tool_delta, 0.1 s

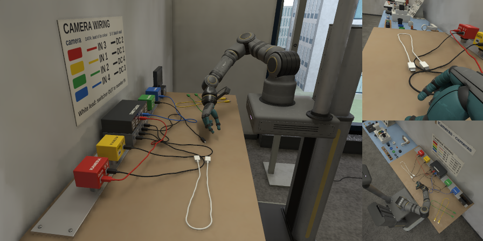R 142 443 909, 42 82 -40, -69 0 -72, 17, tips 12 18 105, 13 60 105, 6 36 62. Base. Camera 495, 0 41 91, 100 -1 0

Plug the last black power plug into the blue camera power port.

R475520496484499522501t500500500i500500500m500500500
